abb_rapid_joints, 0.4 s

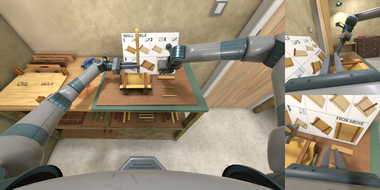R joints 97 36 -110 108 -122 59 76, 710 -141 108, 52 11 -85, 16 -99 -3, 18. L joints 53 27 -52 65 -38 61 -88, 727 32 161, 5 -100 0, -100 -5 0, 15. Torso joints 680. Base. Head 0 52. Camera 132 0 598, 61 0 -79, 0 -100 0
T_ROB_R: MoveAbsJ [97.0,35.5,-110.3,107.7,-121.6,59.1,75.9], vmax, fine, tool0;
T_ROB_R: g_MoveTo 18.1;
T_ROB_L: MoveAbsJ [53.0,27.3,-51.6,65.0,-38.1,61.4,-88.2], vmax, fine, tool0;
T_ROB_L: g_MoveTo 14.8;
Set_torso [680.4];
Set_base [0.0,0.0,0.0];
Set_head [-0.1,52.0];

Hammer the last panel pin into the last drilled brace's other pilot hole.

T_ROB_R: MoveAbsJ [92.7,30.3,-111.0,99.6,-122.9,62.3,81.5], vmax, fine, tool0;
T_ROB_L: MoveAbsJ [52.7,27.2,-51.5,64.8,-38.0,61.5,-88.6], vmax, fine, tool0;
T_ROB_L: g_MoveTo 0.0;
Set_torso [683.9];
Set_base [-0.1,0.1,0.0];
